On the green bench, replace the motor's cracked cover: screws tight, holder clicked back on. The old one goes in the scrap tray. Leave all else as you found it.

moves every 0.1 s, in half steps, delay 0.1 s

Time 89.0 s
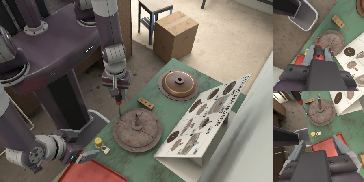C553 R457667321539582542573500432094e419558323 L481668371500600500600500493033e472546394

L495498503499474498500
L499494503500490500500
L499490503
L499490503
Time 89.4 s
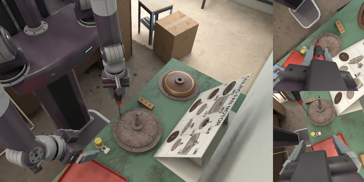C553 R457667321539582542573500432094e419558323 L481668371500600500600500505033e471545395

hold
L499496503
hold
hold
L499492503
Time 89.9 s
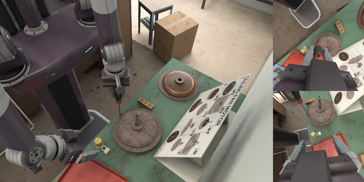C553 R457667321539582542573500432094e419558323 L481667371500600500600500505033e471545395

L499486503500506500500
L500480500500538500500
L499478496500572500500
L495482486500588500500
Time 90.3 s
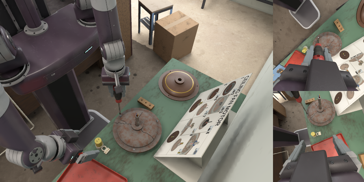C553 R457667321539582542573500432094e419558323 L481664371500600500599500486033e470542397

L493488476500592500500
L492492474500594500500
L493494473498594501500
L491496472498594501500
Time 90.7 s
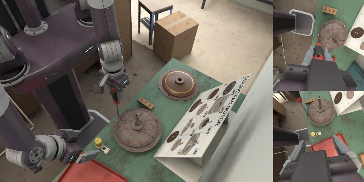C553 R457667321539582542573500432094e419558323 L479662366500600500568500427033e469543395

L489494466500594500500
L493496469500594500500
L498496470498592501500
L502496467498592501500
